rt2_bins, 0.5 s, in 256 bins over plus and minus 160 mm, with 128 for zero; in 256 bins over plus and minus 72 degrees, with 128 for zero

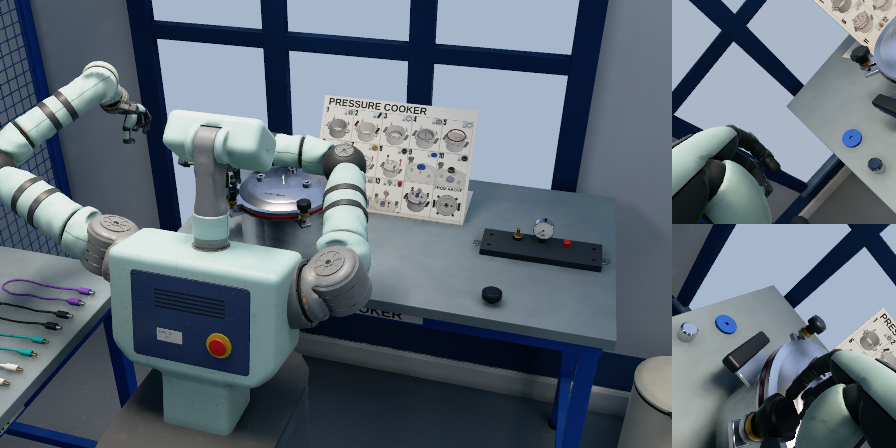R 466 147 1035, 0 -1 -100, 100 6 0, 24, tips 12 14 91, 14 64 92, 6 37 54. L 475 380 1141, 0 0 -100, -100 2 0, 28, tips 13 -11 91, 13 -67 92, 6 -37 62. Base. Camera -988 -570 1924, 81 26 -52, 30 -96 -1

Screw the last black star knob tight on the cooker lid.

0 128 129 127 129 128 233 178 128 128 128 128 128 128 128 128 134 128 128 128 128 128 128 166 128 128 128 128 128 128 128 128 128 128 128 128
